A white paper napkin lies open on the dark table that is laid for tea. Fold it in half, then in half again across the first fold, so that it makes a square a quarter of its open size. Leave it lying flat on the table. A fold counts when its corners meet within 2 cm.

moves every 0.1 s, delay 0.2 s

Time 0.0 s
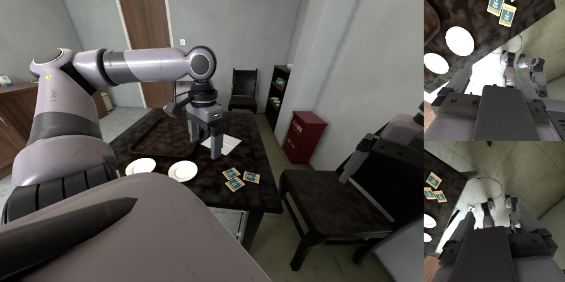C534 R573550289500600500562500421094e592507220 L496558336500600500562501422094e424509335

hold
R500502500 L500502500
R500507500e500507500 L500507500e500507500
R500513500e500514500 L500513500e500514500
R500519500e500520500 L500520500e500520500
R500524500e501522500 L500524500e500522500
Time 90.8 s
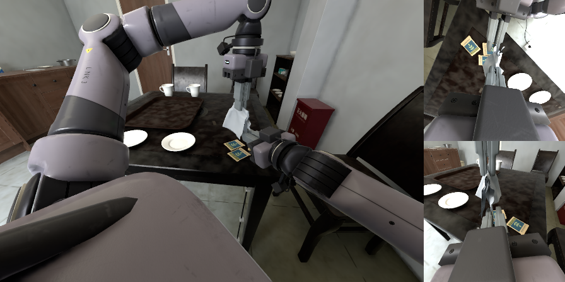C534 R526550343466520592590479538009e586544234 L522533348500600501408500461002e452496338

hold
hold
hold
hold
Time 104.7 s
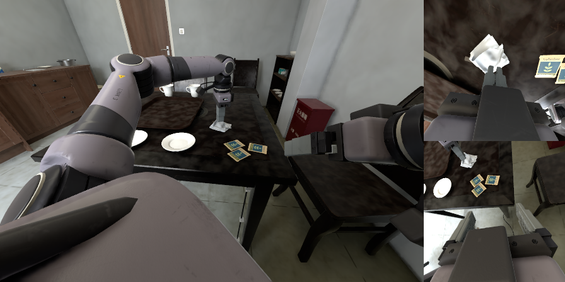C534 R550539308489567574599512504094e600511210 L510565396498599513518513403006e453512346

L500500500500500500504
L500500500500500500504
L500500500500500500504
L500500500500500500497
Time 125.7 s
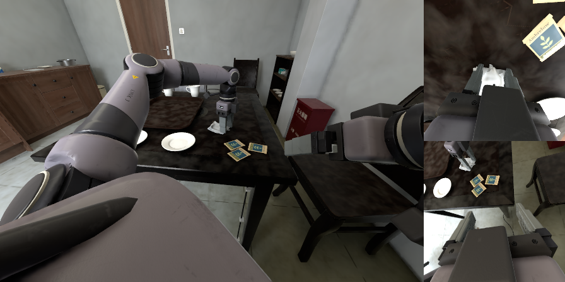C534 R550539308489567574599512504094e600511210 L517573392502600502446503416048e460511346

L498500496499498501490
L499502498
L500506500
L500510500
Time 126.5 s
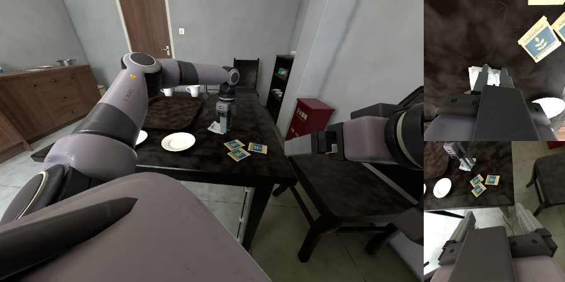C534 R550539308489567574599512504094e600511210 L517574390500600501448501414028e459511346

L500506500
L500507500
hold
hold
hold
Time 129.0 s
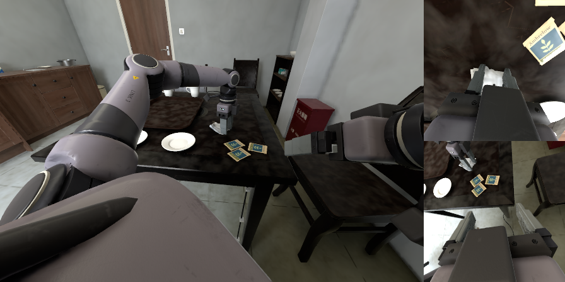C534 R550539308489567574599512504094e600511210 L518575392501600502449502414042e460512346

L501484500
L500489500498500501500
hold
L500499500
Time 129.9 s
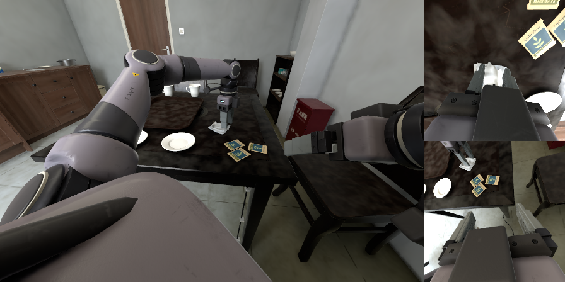C534 R550539308489567574599512504094e600511210 L518569392501600500449500414042e461510346

L498493501500453500500
L498493501500452500500
L498494501499451500500
L498495502499452500500
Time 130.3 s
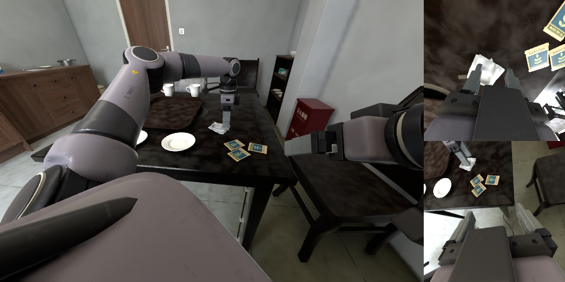C534 R550539308489567574599512504094e600511210 L517566392500600500498500400064e461508345

L497495503500452500500
L497495503501453500505
L498497503509455500500
L499498503518456501505
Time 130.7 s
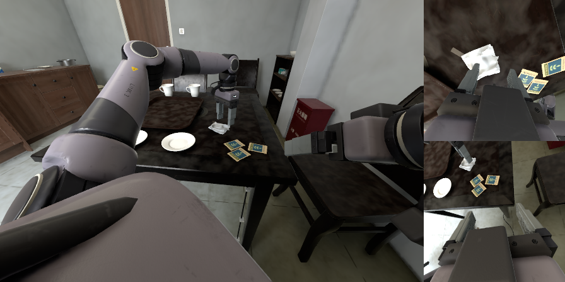C534 R550539308489567574599512504094e600511210 L516564393500600501563500422070e462506344

L498498504523458502500
L498499505524458502505e505485491
L497500505524458502500e510497498
L498500505524459502505e516505503
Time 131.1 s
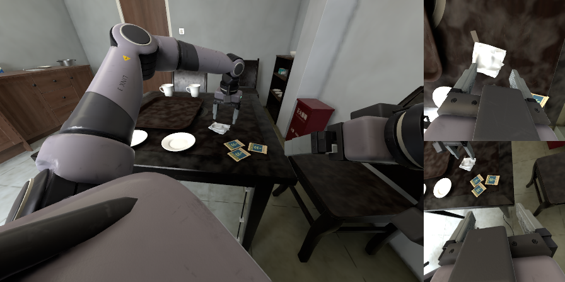C534 R550539308489567574599512504094e600511210 L515563395492596525596515476080e460499341

L498500506524458502500e524509504
L498500506525458502505e532512503
L497500506525459502500e536517503
L498499505523461502500e537519501
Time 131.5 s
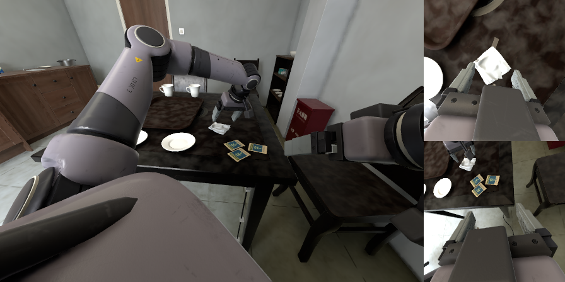C534 R550539308489567574599512504094e600511210 L514563397467583545591514540090e467500341

L499500503514475501500
L499500501506491500500
hold
L500500500500500500500
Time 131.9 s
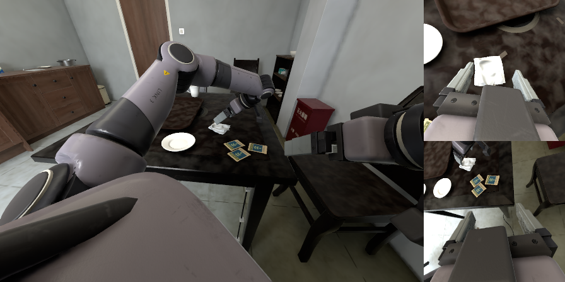C534 R550539308489567574599512504094e600511210 L514563398445570546564501577090e481507341

hold
hold
L502501496492503492460
L505502492484505485460
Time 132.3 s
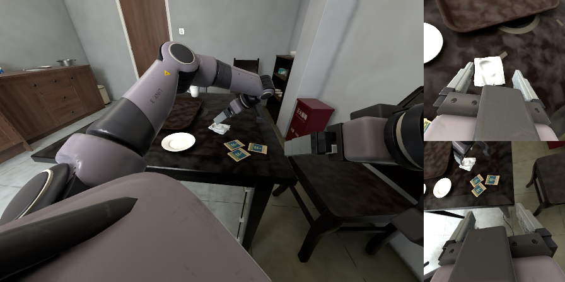C534 R550539308489567574599512504094e600511210 L513563398445570546564500577090e481507341

L505502490480506481460
L506504489481506481500
L505504490481506481461
L505503490480506481500
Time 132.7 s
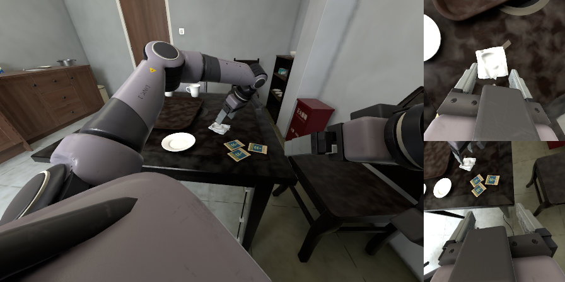C534 R550539308489567574599512504094e600511210 L515564395464587532569503572057e473506343

L505503492480506481500
L504504493482506482500
L503508493487504487500e490507503
L503511493492502493500e495503501
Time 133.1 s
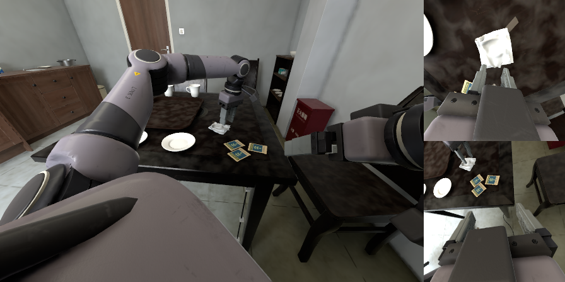C534 R550539308489567574599512504094e600511210 L517565391491599507576502565033e464510345

L503508496
L501504499
hold
hold
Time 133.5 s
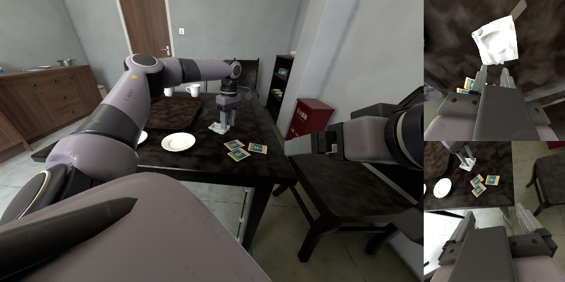C534 R550539308489567574599512504094e600511210 L518569389501600497578501563033e461512346

hold
L499507500
L499513500
L499516500
L500513500
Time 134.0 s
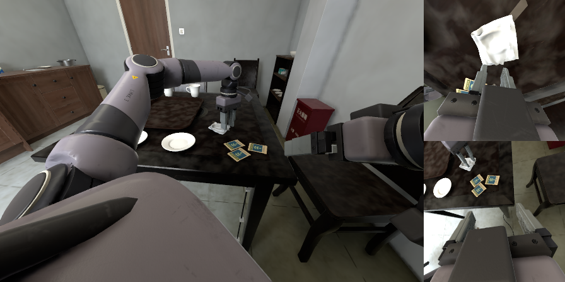C534 R550539308489567574599512504094e600511210 L518571389500600497578501563033e461512346

L500510500e500499499
L500507500e501497499
L501504500e501497498
L500503500
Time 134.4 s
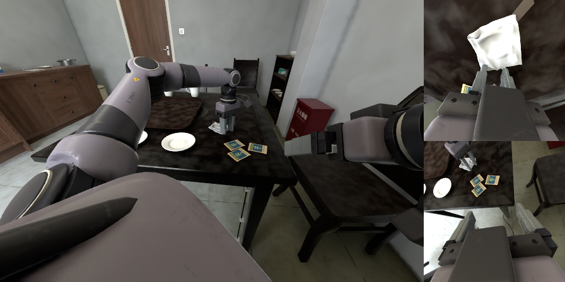C534 R550539308489567574599512504094e600511210 L518576389500600497578501563033e460513347

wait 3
L500504500
L500505500500500500503
hold
L501505500500500500507
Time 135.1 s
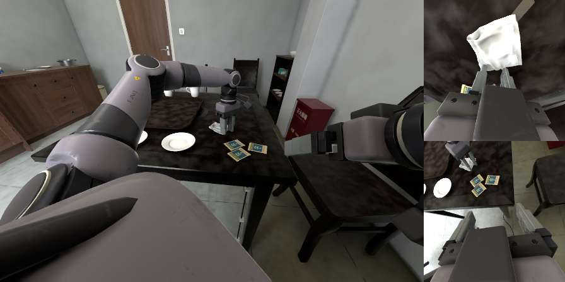C534 R550539308489567574599512504094e600511210 L518576390500600498578501563033e461512347

L502505501
L502505501499500500506
L502505502
L502505502500500499505
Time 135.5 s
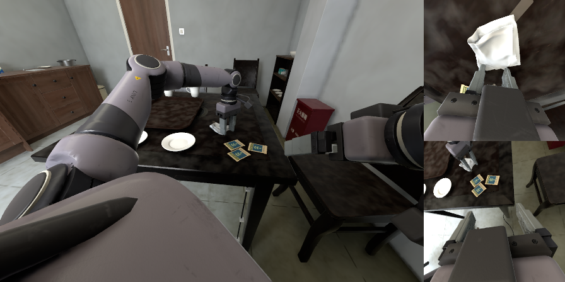C534 R550539308489567574599512504094e600511210 L519576390500600498578501563040e461512347

L502505502500500499500
L502505502
hold
hold
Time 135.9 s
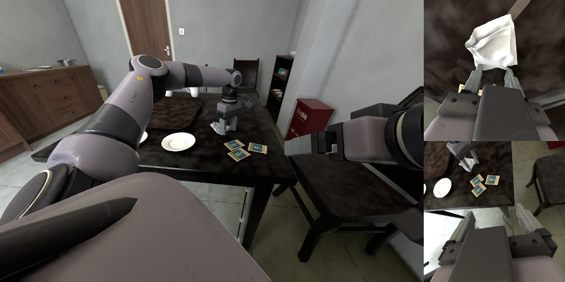C533 R550539308489567574599512504094e600511210 L519576390501600498578501563051e463513347

L501505501
hold
hold
hold
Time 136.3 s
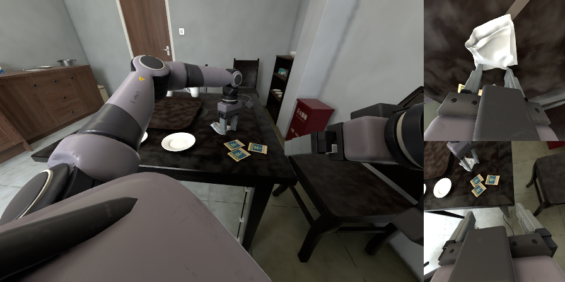C533 R550539308489567574599512504094e600511210 L520576391500600498578501563051e464513347

L500504501502500497500
L500504501504500494500
L499503501506500492500
L499503500506499492500
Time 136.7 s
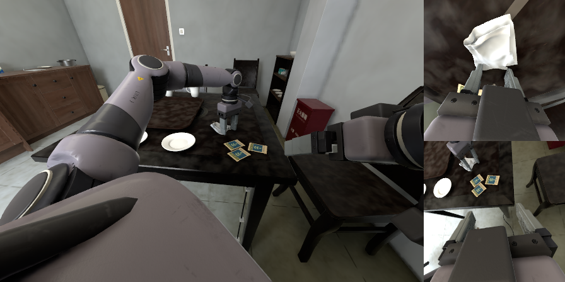C534 R550539308489567574599512504094e600511210 L520576391502600500578498563051e463513347

L498503497505499493500
L496504494503500495500
L494505490502500497500
L492505488
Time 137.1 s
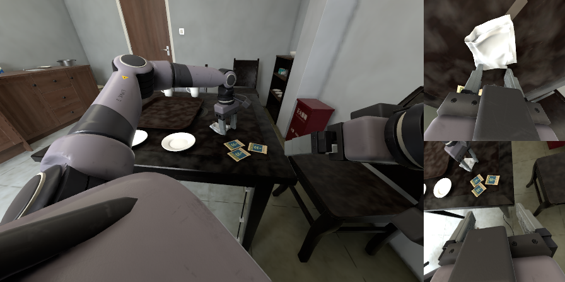C534 R550539308489567574599512504094e600511210 L519574390512599507577486563050e454512346

L492506490
L494505493499500500500
L497498496498500501500
L498489499497502502505
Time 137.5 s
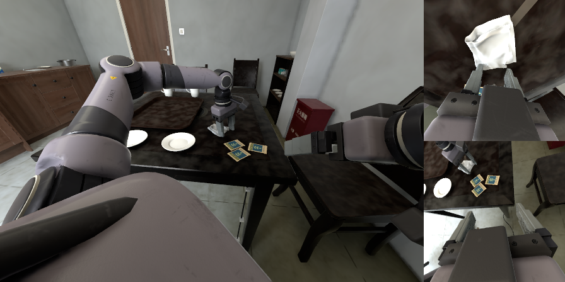C534 R550539308489567574599512504094e600511210 L517574386514599509576484562050e447512345

L497479504498512502500
L495476508499522501505
L494485511501528502500
L495494512502529503500
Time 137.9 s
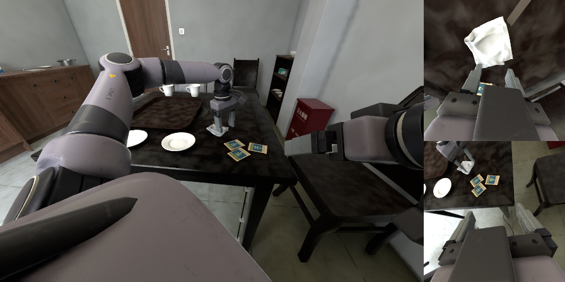C534 R550539308489567574599512504094e600511210 L516569387512599505583488554056e448511345

L496499514503529504500
L496500516503529504503
L495502517503529505500
L495502517503530505500
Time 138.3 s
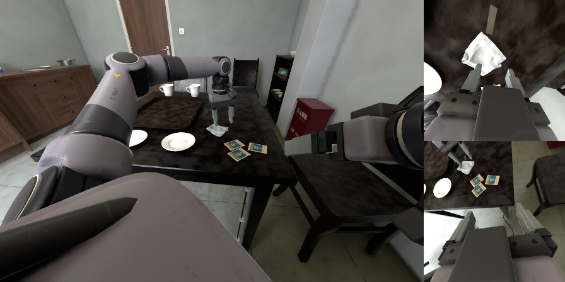C534 R550539308489567574599512504094e600511210 L514566392509600503598491515059e451511345

L495502518504530504500
L495502517503528504500
L496502511502518503500
hold
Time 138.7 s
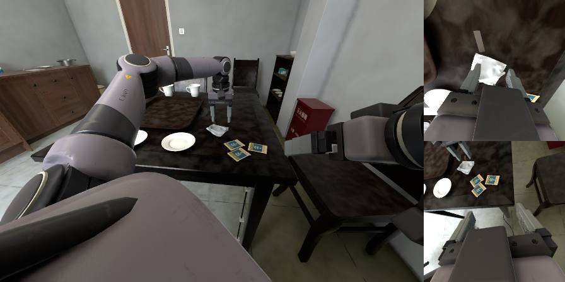C534 R550539308489567574599512504094e600511210 L512566399504600504596497473059e457512346

L500500501
hold
hold
hold
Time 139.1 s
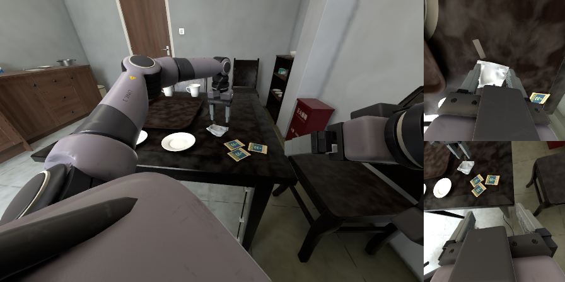C534 R550539308489567574599512504094e600511210 L511567401502600505593500463059e459512347

L500499497509486503531
L499497493517471506500e487489495
L499495491521464507500
L499496492521463507500
L500497493521463507500
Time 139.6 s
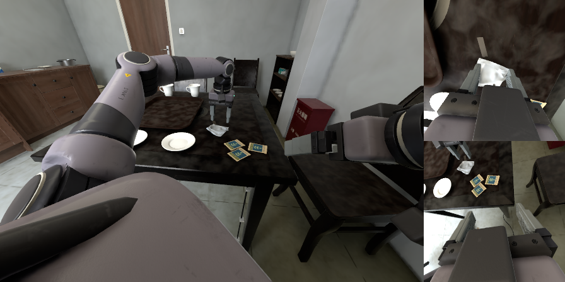C534 R550539308489567574599512504094e600511210 L511566400496599517598507481059e456510346

L499496493521463506500
L498496493521463506500
L498496492521463507500
L499497492521463507500
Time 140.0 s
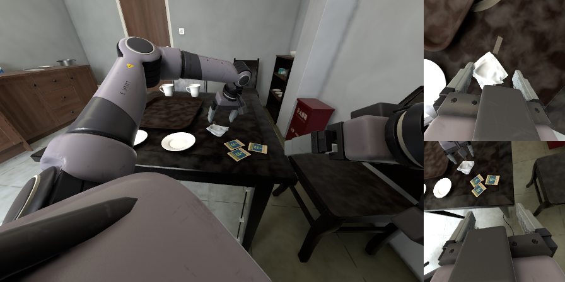C534 R550539308489567574599512504094e600511210 L510564397472588538592513537090e462504343

L499497493520466507500e538509497
L499498495513478504500e522511500
Le508506501
L500499500
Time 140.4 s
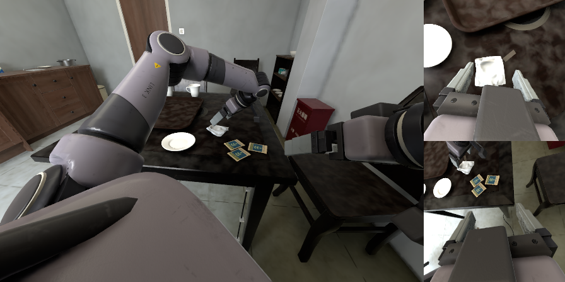C534 R550539308489567574599512504094e600511210 L510563394444572541561503579090e478503340

hold
hold
hold
L503502496493502491461
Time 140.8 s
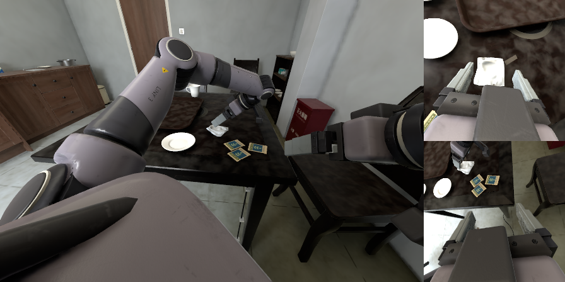C534 R550539308489567574599512504094e600511210 L510563393440569539554500584090e480505341

L506503493486503482500
L507503492483504478500
L508503491483504478500
L508504491483503478500
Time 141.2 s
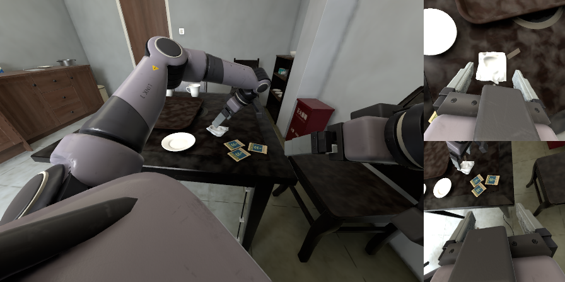C534 R550539308489567574599512504094e600511210 L512564391453582531557501582090e475504342

L507504492483503478500
L506504493484504478500
L505504494485503479500
L505509495489502485500
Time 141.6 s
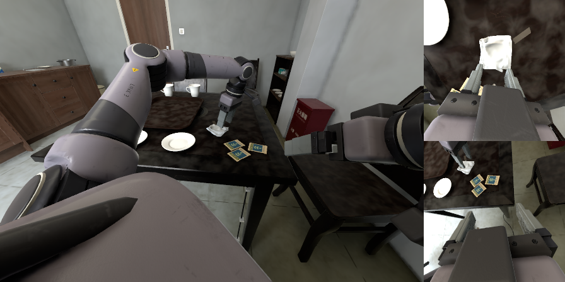C534 R550539308489567574599512504094e600511210 L514565388482598511561502579051e463507344

L505513495494501493500
L503510496
hold
L499501500500500500500
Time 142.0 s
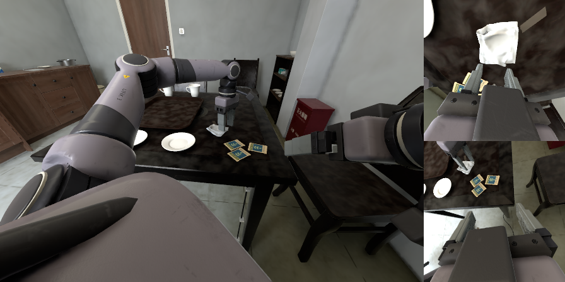C534 R550539308489567574599512504094e600511210 L517569385501600497564502577051e456512346

hold
hold
hold
L500505500
L500511500
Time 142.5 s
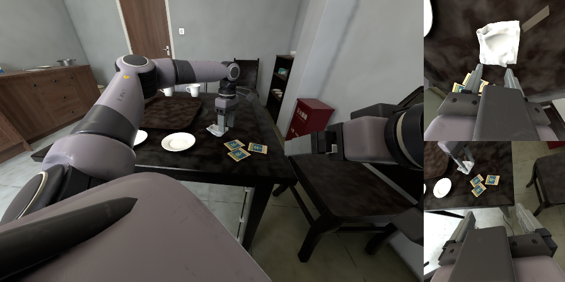C534 R550539308489567574599512504094e600511210 L516569385501600497564502577051e456512346

L500514500500499500500
L500512500e500500500
L500510500e501498499
L501507500
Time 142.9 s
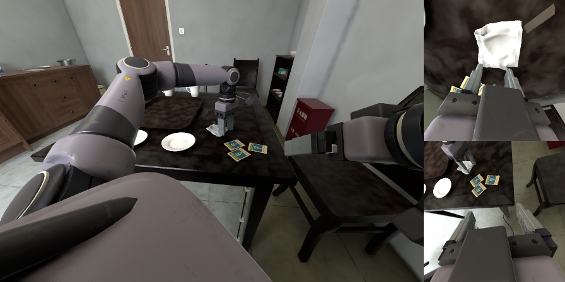C534 R550539308489567574599512504094e600511210 L516574385501600497563502577051e456513347

L501505500
L500505500
hold
hold
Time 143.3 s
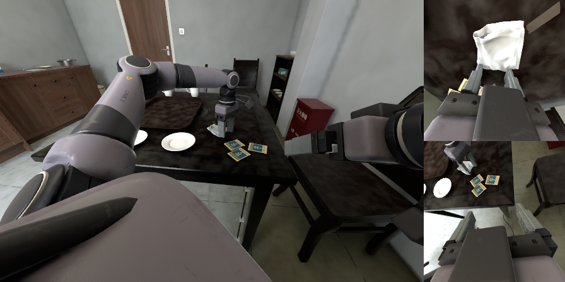C534 R550539308489567574599512504094e600511210 L517576386501600498563501577051e456513347

hold
L500505500500500500500
L500506500500500500503
hold
L500506501499500500507
L501506502
L502506502500500499512
